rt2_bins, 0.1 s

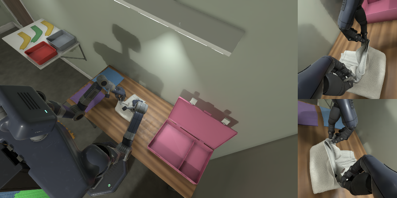R 485 -74 130, -14 0 -99, 70 71 -10, 0, tips 14 41 125, 22 52 126, 3 51 123, -13 47 122, -28 49 109. L 486 74 131, -14 0 -99, -70 71 10, 0, tips 16 -43 124, 22 -59 125, 4 -57 126, -13 -52 121, -27 -53 109. Base. Camera 126 -399 1161, 43 25 -87, 59 -81 6

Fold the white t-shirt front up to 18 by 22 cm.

0 139 128 125 128 129 128 255 128 128 128 128 128 128 128 128 128 128 128 128 128 128 128 139 128 124 128 130 128 255 128 128 128 128 128 128 128 128 128 128 128 128 128 128 128 128 128 128
